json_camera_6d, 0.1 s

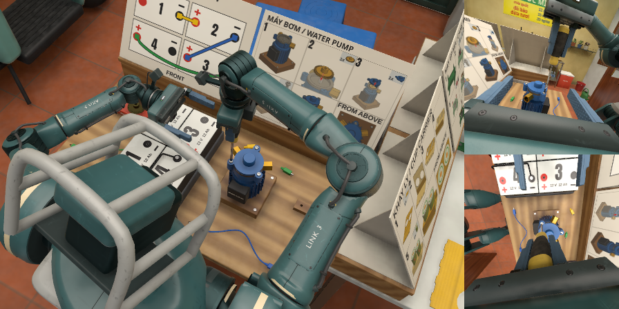R 2 -57 1034, -5 52 85, 32 -80 51, 29. L -85 -88 1130, 88 42 -22, -47 74 -48, 110. Base. Camera 1163, 3 -52 -85
{"right": {"position": [0.002, -0.057, 1.034], "rotation": [-0.947, -0.294, 0.127, 0.317, -0.803, 0.505], "gripper": 0.029}, "left": {"position": [-0.085, -0.088, 1.130], "rotation": [0.041, -0.527, -0.849, -0.467, 0.741, -0.483], "gripper": 0.110}, "base": [0.000, 0.000, 0.000]}

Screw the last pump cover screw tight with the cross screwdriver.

{"right": {"position": [0.002, -0.058, 1.032], "rotation": [-0.947, -0.293, 0.128, 0.317, -0.802, 0.506], "gripper": 0.000}, "left": {"position": [-0.085, -0.087, 1.130], "rotation": [0.042, -0.527, -0.849, -0.467, 0.741, -0.483], "gripper": 0.110}, "base": [0.000, 0.000, 0.000]}
